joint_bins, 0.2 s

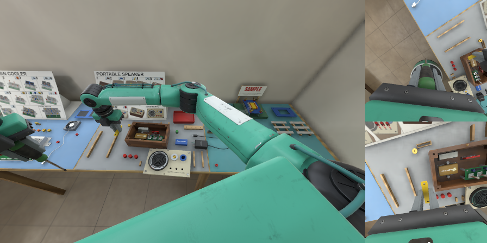R joints 81 -6 -86 67 80 -92 -84, 597 157 119, -1 -1 -100, -41 -91 1, 15. L joints 91 71 -74 126 98 -104 82, 446 345 271, 3 2 -100, 45 -89 -1, 29. Torso joints 627. Base. Head -20 49. Camera 129 -23 613, 62 -23 -75, -34 -94 0

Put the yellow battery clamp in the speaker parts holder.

122 121 125 116 123 134 125 17 128 128 128 128 128 128 128 0 128 128 128 128 128 128
